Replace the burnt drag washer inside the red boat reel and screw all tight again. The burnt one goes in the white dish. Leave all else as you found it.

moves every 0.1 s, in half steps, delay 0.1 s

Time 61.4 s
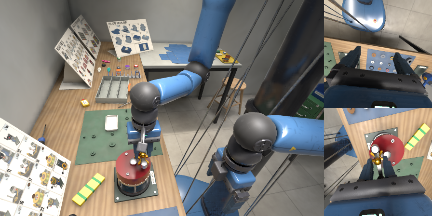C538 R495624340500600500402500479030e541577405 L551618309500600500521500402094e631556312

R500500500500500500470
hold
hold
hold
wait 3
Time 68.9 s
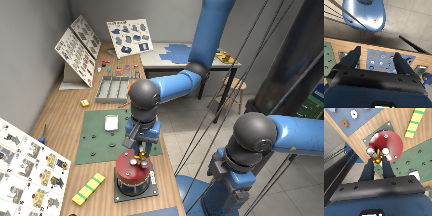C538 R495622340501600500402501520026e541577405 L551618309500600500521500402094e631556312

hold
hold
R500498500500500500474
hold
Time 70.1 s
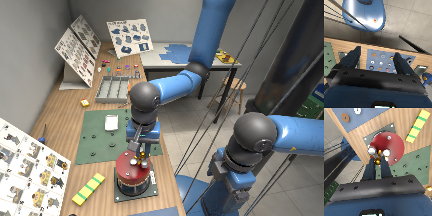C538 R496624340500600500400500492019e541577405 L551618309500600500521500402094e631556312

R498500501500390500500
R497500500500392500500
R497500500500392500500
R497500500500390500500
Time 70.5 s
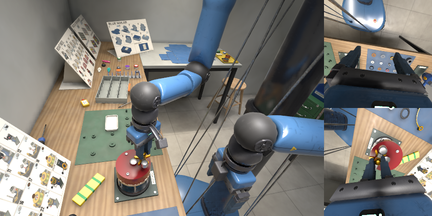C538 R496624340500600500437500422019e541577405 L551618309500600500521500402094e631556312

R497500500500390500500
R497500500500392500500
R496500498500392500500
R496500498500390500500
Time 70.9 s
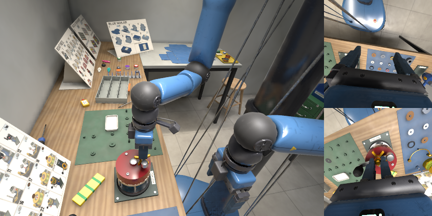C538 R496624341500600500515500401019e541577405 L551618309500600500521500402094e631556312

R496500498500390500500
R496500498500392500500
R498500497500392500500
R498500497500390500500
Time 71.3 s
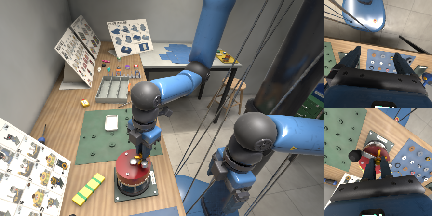C538 R496624341500600500583500444019e541577405 L551618309500600500521500402094e631556312

R498500497499390498500
R498500497499392498500
R499500496500392500500
R499500496500390500500
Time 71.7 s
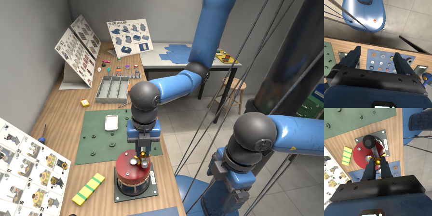C538 R495624341500600500597500523019e541577405 L551618309500600500521500402094e631556312

R499500496500390500500
R499500496499392498500
R500500497499392498500
R500500497500390500500
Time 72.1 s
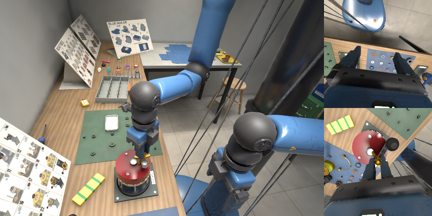C538 R495624341500600500540500592019e541577405 L551618309500600500521500402094e631556312

R500500497500396500500
R500500497500420500500
R500500497500450500500
R502500499500476500500
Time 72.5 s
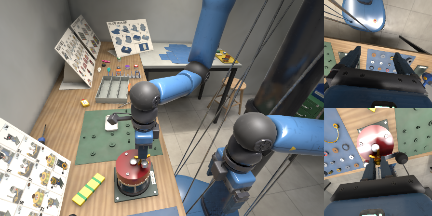C538 R495623341500600500484500599019e541577405 L551618309500600500521500402094e631556312

hold
hold
R502500499500500500515
R502500499500500500507
hold
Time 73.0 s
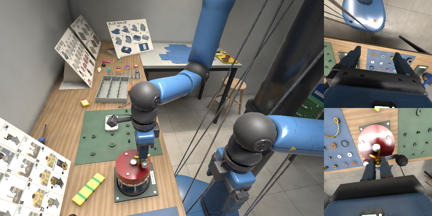C538 R495623341500600500478500597019e541577405 L551618309500600500521500402094e631556312

hold
R500498497499504498500
R499492498500516500500
R498486501500534500500
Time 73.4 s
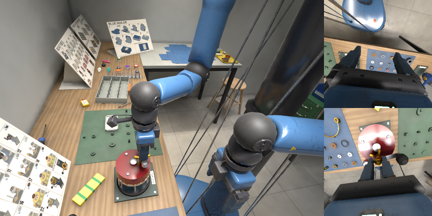C538 R495623340500600500479500598026e541577405 L551618309500600500521500402094e631556312

R500488500500566500500
R500496500500594500500
R500500500500606500500
R500500500500608500500
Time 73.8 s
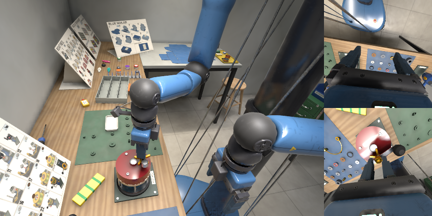C538 R495621340500600500525500597026e541577404 L551618309500600500521500402094e631556312

R500500500500608500500
R500500500500608500500
R500500500500608500500
R500500500500608500500
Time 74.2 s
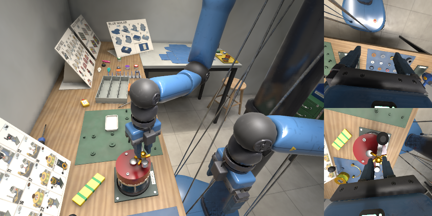C538 R495622340500600500588500547026e541577404 L551618309500600500521500402094e631556312

R500500500500608500500
R501500502500608500500
R501500502500608500500
R500498500500608500500
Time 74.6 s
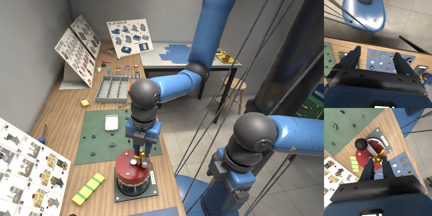C538 R495622341500600500590500457026e541577405 L551618309500600500521500402094e631556312

R500498500500608500500
R500500500500608500500
R500500500500608500500
R500500500500610500500
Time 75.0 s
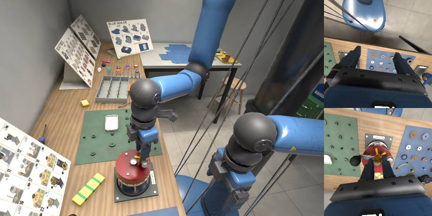C538 R495622340500600500540500408026e541577405 L551618309500600500521500402094e631556312

R500500500500608500500
R500500500500608500500
R500498500500608500500
R500498500500608500500
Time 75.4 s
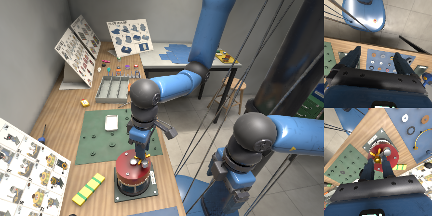C538 R495622340500600500459500409026e541577404 L551618309500600500521500402094e631556312

R500500500500608500500
R500500500500608500500
R500500500500608500500
R500500500500604500500
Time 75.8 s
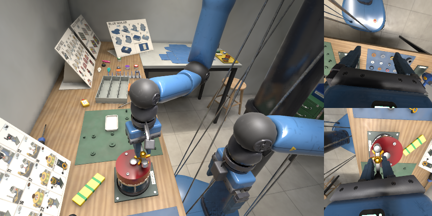C538 R495622340501600500405501468026e541577404 L551618309500600500521500402094e631556312

R500508500500578500500
R500514500500548500500
R500510500500524500500
hold
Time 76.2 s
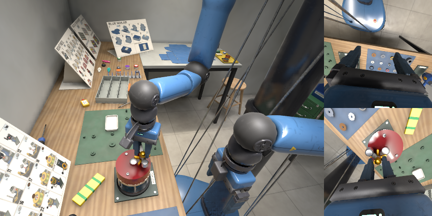C538 R495623340501600500404501527026e541577405 L551618309500600500521500402094e631556312

hold
R500500500501498502474
hold
hold
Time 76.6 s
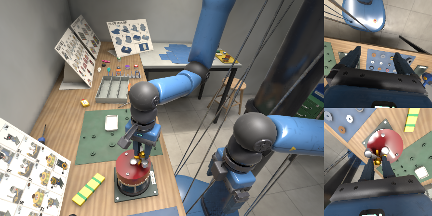C538 R495624340500600500405500530026e541577405 L551618309500600500521500402094e631556312

hold
hold
hold
R500498500498498501500
R500498500498486501500
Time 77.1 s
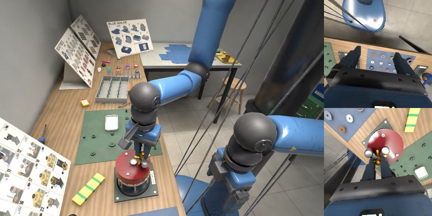C538 R495624340500600501404500529019e541577405 L551618309500600500521500402094e631556312

R500498500500466500500
R498498501500434500500
R498498501500406500500
R498498501500394500500
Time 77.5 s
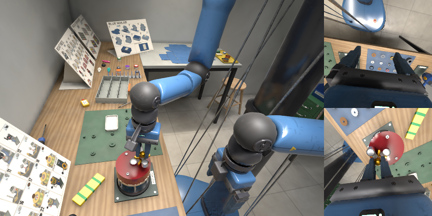C538 R495624340500600500400500502019e541577405 L551618309500600500521500402094e631556312

R498498501500392500500
R498498501500392500500
R497498500500392500500
R497498500500390500500
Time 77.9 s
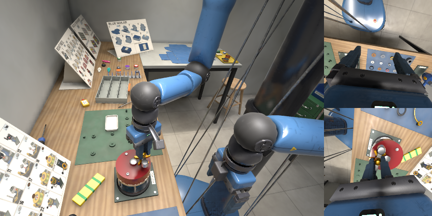C538 R496624340500600500430500429019e541577405 L551618309500600500521500402094e631556312

R497498500500390500500
R497498500500392500500
R496498498500392500500
R496498498500392500500
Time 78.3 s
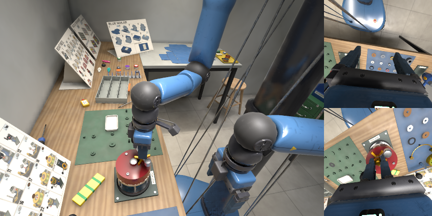C538 R496624341500600500515500401019e541577405 L551618309500600500521500402094e631556312

R496498498500392500500
R496498498500390500500
R498498497500390500500
R498498497500392500500
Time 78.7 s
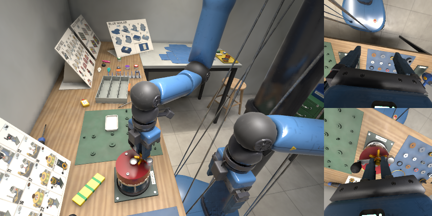C538 R496624341500600500577500436019e541577405 L551618309500600500521500402094e631556312

R498498497500392500500
R498498497500392500500
R499498496500392500500
R499498496500390500500
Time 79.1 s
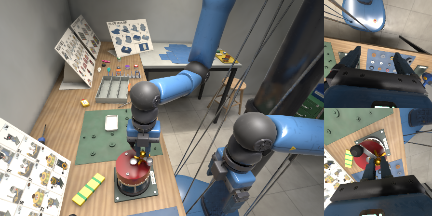C538 R495624341500600500599500513019e541577405 L551618309500600500521500402094e631556312

R499498496499390498500
R499498496499392498500
R500498497500392500500
R500498497500390500500
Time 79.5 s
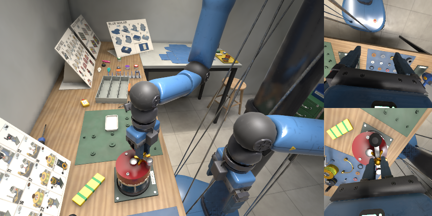C538 R495624341500600500558500582019e541577405 L551618309500600500521500402094e631556312

R500498497499396498500
R500498497499422498500
R502498499500452500500
R502498499500476500500
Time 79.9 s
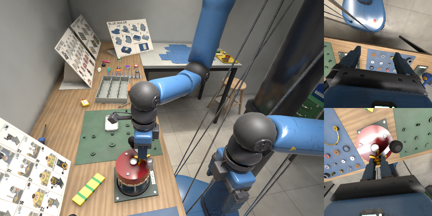C538 R495624341500600500484500599019e541577405 L551618309500600500521500402094e631556312

hold
hold
R502498499500500500514
R502498499500500500507
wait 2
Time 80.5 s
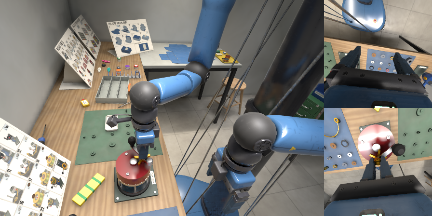C538 R495624341500600500478500597019e541577405 L551618309500600500521500402094e631556312

hold
hold
R502498499500504500500
R502490499499516498500
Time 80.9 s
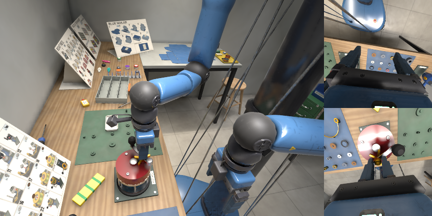C538 R495623341500600501479499598026e541577405 L551618309500600500521500402094e631556312

R503484498499534498500
R502486496500566500500
R500494497500594500500
R500500500500606500500
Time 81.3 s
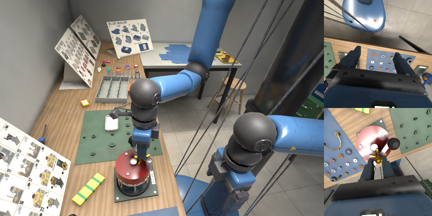C538 R495621340500600500516500599026e541577404 L551618309500600500521500402094e631556312

R498500501500608500500
R500500503500608500500
R500500500500608500500
R500500500500608500500
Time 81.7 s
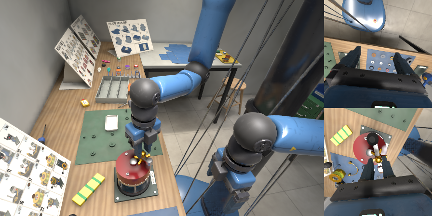C538 R495621340500600500583500556026e541577404 L551618309500600500521500402094e631556312

R500500500500608500500
R500500500500608500500
R500500500500608500500
R500500500500608500500
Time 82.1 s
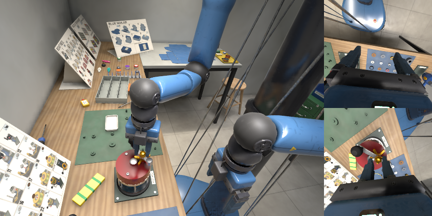C538 R495621340500600500597500477026e541577404 L551618309500600500521500402094e631556312

R500500500500608500500
R500498500500608500500
R500498500500608500500
R500500500500608500500
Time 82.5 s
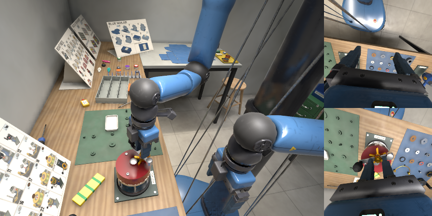C538 R495621340500600500549500413026e541577404 L551618309500600500521500402094e631556312

R500500500500608500500
R500500500500608500500
R500500500500608500500
R500500500500608500500
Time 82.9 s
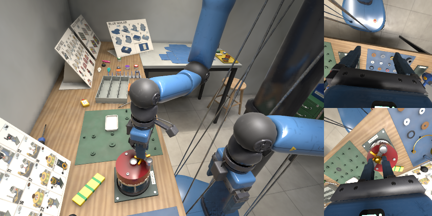C538 R495621340500600500459500409026e541577404 L551618309500600500521500402094e631556312

R500498500500608500500
R501498502500608500500
R500500500500608500500
R500500500500608500500
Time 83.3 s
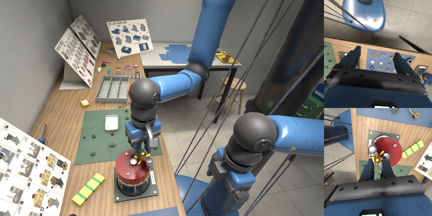C538 R495621340501600500409501458026e541577404 L551618309500600500521500402094e631556312

R500500500500604500500
R501508502500578500500
R500514500501548502500
R500510500501524502500
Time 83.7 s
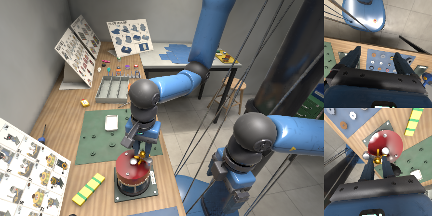C538 R495623341501600500403501523026e541577405 L551618309500600500521500402094e631556312

hold
hold
R500500500500500500474
hold
hold
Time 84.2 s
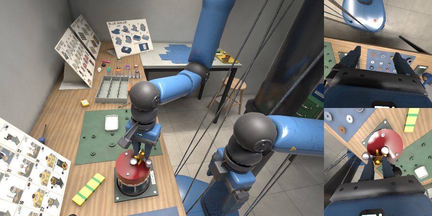C538 R495623340500600500405500530026e541577405 L551618309500600500521500402094e631556312

hold
hold
hold
R500500500500496500500
R500500500500484500500
